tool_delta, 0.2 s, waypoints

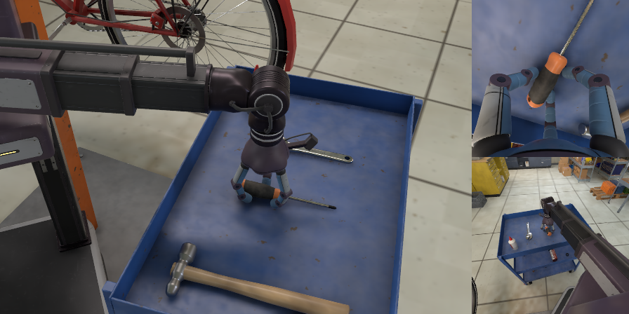R 62 767 718, 0 100 0, -25 0 -97, 45, tips 0 -30 147, 26 15 146, -27 15 147. Camera 1591, 1 68 73, 100 -1 0

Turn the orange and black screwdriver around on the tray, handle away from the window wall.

R500499500500500499495t500499500i496498500m504497500
